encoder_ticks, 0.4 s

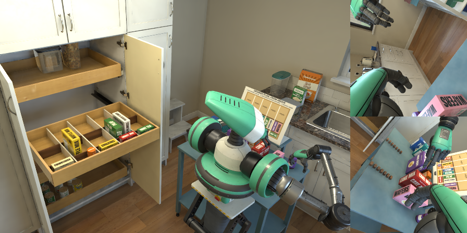R joints 42 65 -29 126 93 -75 -36, 389 -172 1142, 21 -4 -98, 16 99 -1, 61, tips 15 9 124, 23 85 126, 6 85 126, -10 40 66, -21 39 59. L joints 35 45 -27 122 68 -74 -49, 457 117 1115, 50 2 -87, -3 100 0, 67, tips 15 -6 124, 23 -87 125, 6 -88 125, -10 -40 66, -21 -39 60. Torso joints 379. Base. Camera -944 -653 2153, 57 65 -50, 77 -64 4
2523,2791,1714,3480,3103,1197,1640,61,15,9,124,23,85,126,6,85,126,-10,40,66,-21,39,59,2446,2556,1740,3433,2825,1200,1486,67,15,-6,124,23,-87,125,6,-88,125,-10,-40,66,-21,-39,60,379,0,0,2048

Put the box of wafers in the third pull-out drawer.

2523,2791,1714,3481,3103,1198,1640,61,15,9,124,23,85,126,6,84,126,-10,40,66,-21,39,59,2529,2433,1655,3186,2780,1258,1365,66,15,-6,124,23,-87,125,6,-89,125,-10,-41,66,-21,-39,59,379,0,0,2048
